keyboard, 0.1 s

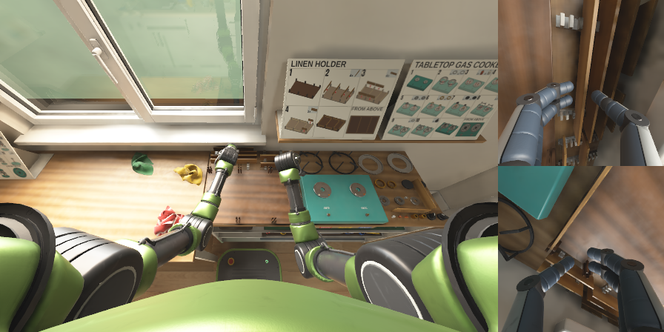R 199 768 441, 0 99 14, -72 10 -68, 19, tips 0 -19 145, 12 18 146, -12 18 147. L -96 831 566, 0 96 27, 0 -27 96, 27, tips 0 24 146, 12 -19 147, -12 -20 147. Base. Head 0 58. Camera 1688, 0 85 53, 100 0 0

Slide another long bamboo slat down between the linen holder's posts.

R> x1
